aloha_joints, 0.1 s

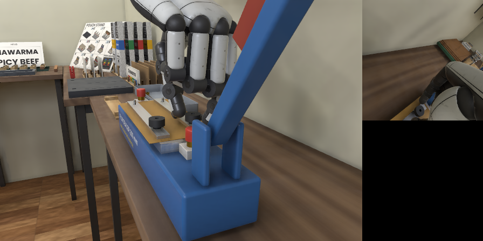R joints 7 -1 98 -55 78 43, 573 -166 101, -2 0 -100, 44 -90 -1, 17, tips 22 39 177, 22 95 178, 9 61 105, -14 57 94, -30 56 84. Torso joints 204. Base. Camera 411 -507 205, 37 88 -31, 92 -39 0
[0.128, -0.025, 1.704, -0.967, 1.368, 0.754, 0.13, 0.022, 0.039, 0.177, 0.022, 0.095, 0.178, 0.009, 0.061, 0.105, -0.014, 0.057, 0.094, -0.030, 0.056, 0.084, 0.204, 0.000, 0.000, 0.000]

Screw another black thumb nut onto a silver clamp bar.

[0.217, -0.114, 1.798, -0.700, 1.092, 0.423, 0.13, 0.021, 0.039, 0.177, 0.021, 0.094, 0.178, 0.009, 0.061, 0.105, -0.014, 0.057, 0.094, -0.030, 0.055, 0.084, 0.204, 0.000, 0.000, 0.000]
